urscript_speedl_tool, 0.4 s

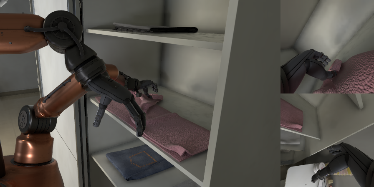R -40 211 429, 0 100 0, 98 0 -19, 81, tips 13 -10 103, 18 89 104, 3 90 105, -11 90 102. L 80 349 1105, 49 79 38, -63 61 -48, 31, tips 12 -17 105, 18 -61 105, 3 -61 105, -11 -62 102. Camera 1373, 1 30 95, 100 -3 0

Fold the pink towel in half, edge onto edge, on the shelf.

speedl(in_tool([0.000, 0.000, 0.000, 0.00, 0.00, 0.00]), a=5) # right
rq_move(0) # right
set_thumb([0.000, 0.000, 0.000]) # right
set_index([0.000, 0.000, 0.000]) # right
set_middle([0.000, 0.000, 0.000]) # right
set_ring([0.000, 0.000, 0.000]) # right
speedl(in_tool([0.000, -0.004, 0.006, 0.00, 0.00, 0.00]), a=5) # left
rq_move(157) # left
set_thumb([0.000, 0.000, 0.000]) # left
set_index([0.000, 0.000, 0.000]) # left
set_middle([0.000, 0.000, 0.000]) # left
set_ring([0.000, 0.000, 0.000]) # left
